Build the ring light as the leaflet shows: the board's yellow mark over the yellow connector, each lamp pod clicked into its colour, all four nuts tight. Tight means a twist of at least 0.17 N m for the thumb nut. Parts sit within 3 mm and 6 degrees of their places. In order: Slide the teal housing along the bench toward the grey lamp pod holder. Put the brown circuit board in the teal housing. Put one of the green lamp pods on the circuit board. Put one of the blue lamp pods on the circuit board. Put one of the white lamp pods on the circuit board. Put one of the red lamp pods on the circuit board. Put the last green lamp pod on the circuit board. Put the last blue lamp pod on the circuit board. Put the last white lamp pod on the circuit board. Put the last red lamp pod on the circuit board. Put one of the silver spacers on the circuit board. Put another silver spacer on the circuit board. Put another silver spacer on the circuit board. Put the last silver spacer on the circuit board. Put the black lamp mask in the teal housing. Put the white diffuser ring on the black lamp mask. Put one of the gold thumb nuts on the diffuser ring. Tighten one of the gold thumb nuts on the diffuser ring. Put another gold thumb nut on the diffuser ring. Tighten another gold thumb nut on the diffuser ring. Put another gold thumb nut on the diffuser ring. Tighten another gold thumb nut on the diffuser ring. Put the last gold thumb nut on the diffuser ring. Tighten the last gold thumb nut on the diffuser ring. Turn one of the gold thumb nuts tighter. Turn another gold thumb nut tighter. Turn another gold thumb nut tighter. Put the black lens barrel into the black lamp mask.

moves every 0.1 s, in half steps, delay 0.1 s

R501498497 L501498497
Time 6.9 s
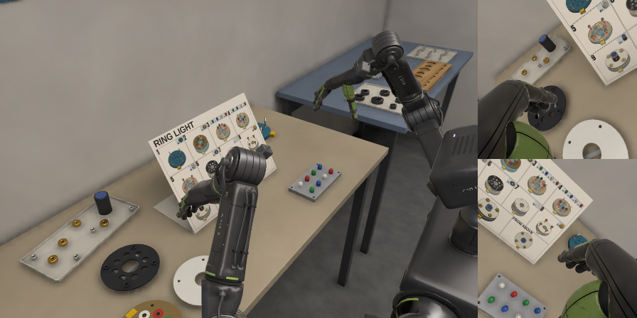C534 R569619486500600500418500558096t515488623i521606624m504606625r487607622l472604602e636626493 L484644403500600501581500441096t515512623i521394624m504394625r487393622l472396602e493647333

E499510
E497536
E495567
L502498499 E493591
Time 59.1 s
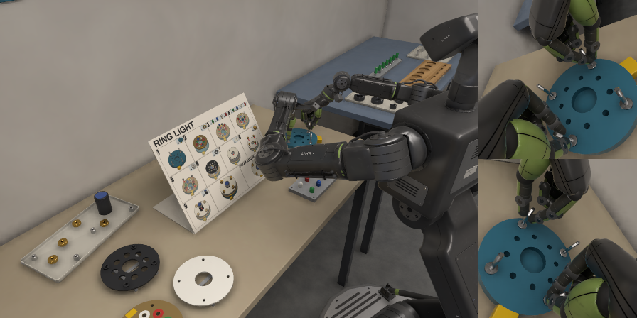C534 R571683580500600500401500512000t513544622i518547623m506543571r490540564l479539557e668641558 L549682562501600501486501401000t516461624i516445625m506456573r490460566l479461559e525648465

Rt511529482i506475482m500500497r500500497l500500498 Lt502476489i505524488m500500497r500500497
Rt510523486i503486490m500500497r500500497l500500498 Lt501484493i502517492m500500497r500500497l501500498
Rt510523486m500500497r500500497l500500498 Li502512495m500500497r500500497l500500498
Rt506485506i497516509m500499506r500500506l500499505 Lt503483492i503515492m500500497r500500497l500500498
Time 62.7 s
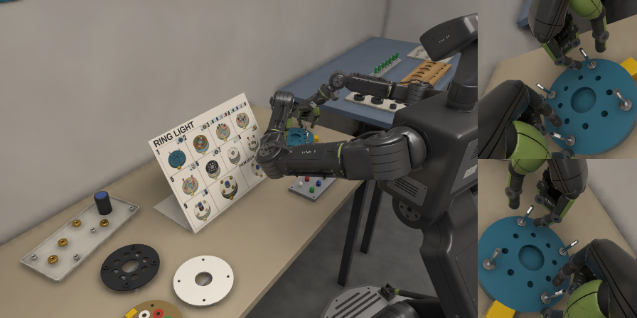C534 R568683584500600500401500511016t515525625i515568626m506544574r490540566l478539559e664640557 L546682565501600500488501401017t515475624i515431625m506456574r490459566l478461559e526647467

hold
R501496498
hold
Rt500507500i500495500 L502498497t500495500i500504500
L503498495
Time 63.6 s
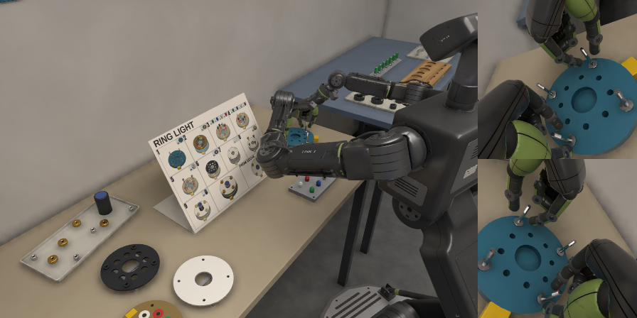C534 R568683585500600500401500511005t515533625i515562626m506543574r490540566l478539559e663640557 L546682565500600500488500401008t515469624i515437625m506456574r490459566l478461559e526647467

Rt500505500i501494500 Lt500496500i500505500
Rt500505500i501494500 Lt500496500i501505500
Rt500503499 Lt500496500i501505500
Rt500505498i500494498m500500499 Lt500496500i501505500
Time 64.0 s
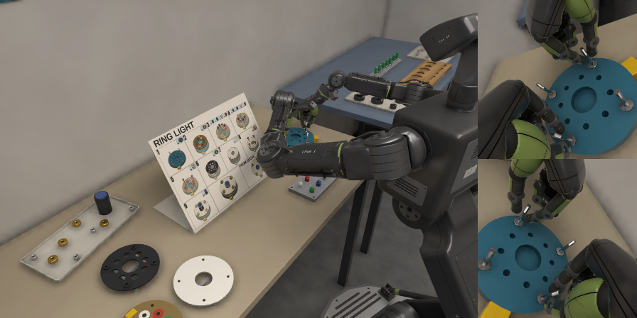C534 R568683585500600500401500511000t515538625i516556626m506543574r490540566l478539559e663640557 L546682565500600500488500401000t515464624i516443626m506456574r490459566l478461559e526647467

Rt501509496i501490495m500500497r500500497l500500497 Lt500496500i500501500
Rt501510497l501500497 Lt500499499i500503499
Rt501511497i502489496m500500497r500500497 Lt501495498i501507497m500500499r500500499l501500499
Rm500500497r500500497l501501498 Lt501491497i502511496m500500497r500500497l501500497
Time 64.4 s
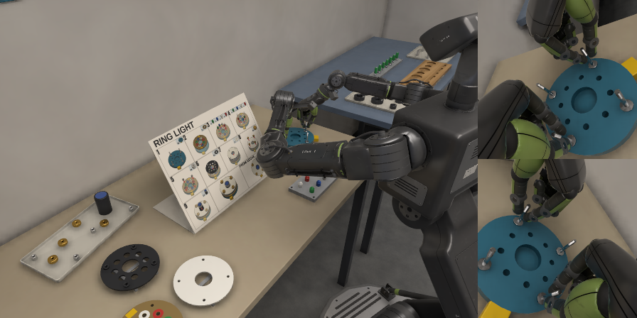C534 R568683585500600500401500511000t515539624i516554625m506544572r490540563l479539557e663640557 L546682565500600500488500401000t515462625i516444626m506456574r490459566l478461559e526647467

Rm500500497l500500498
Rm500500497r500500497l500500498 Lm500500497r500500497l501500497
Ri502488496m500500497r500501497l500500498 Lt501493497i501508497m500500497r500500497l501500498
Rt501514495i502485494m500500497l500501498 Lt500495498i500505498m500500497l500500498
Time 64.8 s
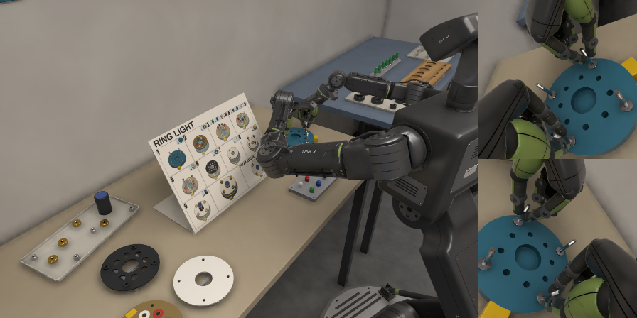C534 R568683585500600500401500511000t515539625i516555626m506544568r490540560l479540555e663640557 L546682565500600500488500401000t515461624i517446625m506456571r490460563l479461556e526647467

Rt502515495i503484494m500500497r500501498l500501498 Li500506498m500500497r500500497l500499498
Rm500500497r500501498l500501498 Li501506498m500500497
R500494496m500501498 L499494497m500500497r500499498l500499499
R500492496m500501498r500501499l500501499 L499490497
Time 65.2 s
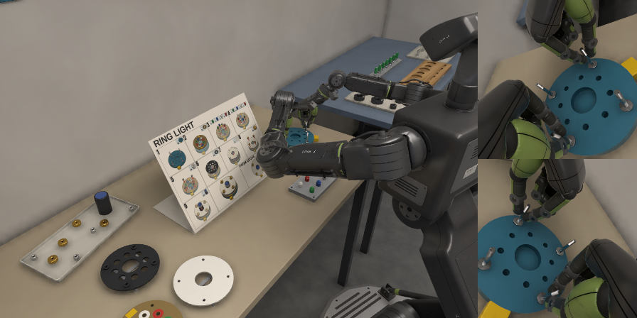C534 R568683585500600500401500511000t515539625i517554626m506544564r490541558l478541552e663640557 L546683565500600500488500401000t515462624i516446625m506456567r490460559l479460554e526647467

R500488496 L499488497
R499486497 L502486497t501493498i501507498r500499499l500499499
R500486496t502511496r499501499 L502488497t501494499i501505499
R502490497t502506498i500493497 L499490497t500495499i500504499
